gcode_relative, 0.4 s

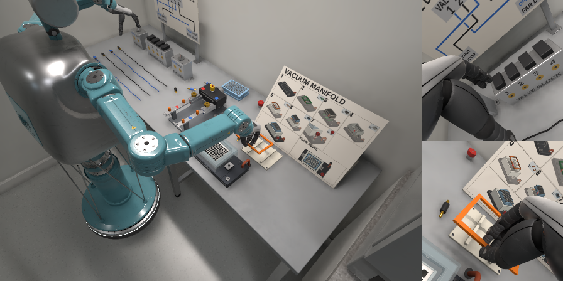R 379 -616 903, -5 0 -100, 99 -13 -4, 2, tips 15 38 124, 21 55 125, 4 55 125. L 530 280 1013, 0 0 -100, -100 0 0, 96, tips 15 12 123, 21 -106 124, 4 -106 125. Base. Camera -162 -914 1636, 48 43 -77, 66 -75 -1

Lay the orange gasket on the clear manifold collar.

T1 G91 G1 X-70.9 Y67.4 Z17.5 A0.9 B6.0 C-0.1 S0.5
